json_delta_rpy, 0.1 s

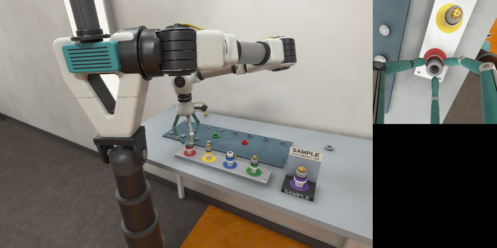R 296 -158 78, 1 -1 -100, -81 58 -1, 40, tips 0 -27 198, 22 13 199, -22 13 198. Base. Camera -524 -319 561, 89 18 -42, 16 -98 -8

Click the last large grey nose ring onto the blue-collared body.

{"arm": {"grip": 0.26, "index": {"index_x": 0.8, "index_y": 1.1, "index_z": 0.2}}}
